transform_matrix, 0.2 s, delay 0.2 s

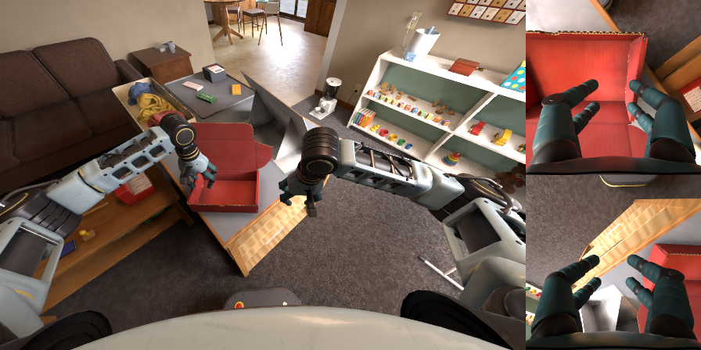R 383 -118 970, 15 0 -99, 1 100 0, 36, tips 19 -26 131, 19 26 131, -19 26 131, -19 -26 131. L 494 191 913, 0 0 -100, 7 100 0, 40, tips 19 28 131, 19 -28 131, -19 -28 131, -19 29 132. Base. Head -3 53. Camera 129 -3 1417, 60 -3 -80, -5 -100 0
right matrix: -0.988 0.014 0.153 0.383 0.014 1.000 0.003 -0.118 -0.152 0.005 -0.988 0.970; gripper: 0.036; thumb: 0.019 -0.026 0.131; index: 0.019 0.026 0.131; middle: -0.019 0.026 0.131; ring: -0.019 -0.026 0.131
left matrix: -0.998 0.068 0.001 0.494 0.068 0.998 0.004 0.191 -0.001 0.004 -1.000 0.913; gripper: 0.040; thumb: 0.019 0.028 0.131; index: 0.019 -0.028 0.131; middle: -0.019 -0.028 0.131; ring: -0.019 0.029 0.132
base: 0.000 0.000 0.000
head: -0.051 0.919

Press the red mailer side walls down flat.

right matrix: -0.998 0.061 0.031 0.424 0.061 0.998 0.008 -0.055 -0.031 0.009 -0.999 0.956; thumb: 0.018 -0.026 0.131; middle: -0.019 0.026 0.130
left matrix: -0.998 0.068 0.002 0.491 0.068 0.998 0.000 0.139 -0.002 0.000 -1.000 0.902; ring: -0.019 0.028 0.131
